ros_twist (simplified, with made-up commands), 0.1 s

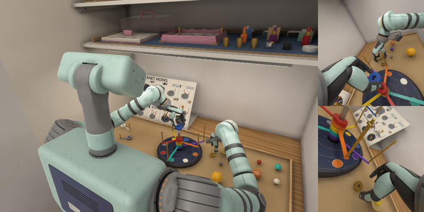R 564 -124 61, 0 0 -100, 82 58 0, 30, tips 13 10 104, 13 69 105, 5 36 63. L 505 42 176, -22 -24 -95, -71 70 -1, 17, tips 14 -19 104, 12 -58 105, 6 -38 52. Base. Camera -220 -345 737, 72 50 -48, 54 -84 -6

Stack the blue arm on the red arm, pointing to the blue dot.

right_twist: {linear: {x: 0.000, y: 0.000, z: 0.000}, angular: {x: 0.00, y: 0.00, z: 0.00}}
right_gripper: {position: 0.030}
right_thumb: {thumb_x: 0.000, thumb_y: 0.000, thumb_z: 0.000}
right_index: {index_x: 0.000, index_y: 0.000, index_z: 0.000}
right_middle: {middle_x: 0.000, middle_y: 0.000, middle_z: 0.000}
left_twist: {linear: {x: 0.000, y: 0.003, z: -0.020}, angular: {x: 0.00, y: 0.00, z: 0.00}}
left_gripper: {position: 0.002}
left_thumb: {thumb_x: 0.000, thumb_y: 0.000, thumb_z: 0.000}
left_index: {index_x: 0.000, index_y: 0.000, index_z: 0.000}
left_middle: {middle_x: 0.000, middle_y: 0.000, middle_z: 0.000}
cmd_vel: {linear: {x: 0.000, y: 0.000}, angular: {z: 0.00}}
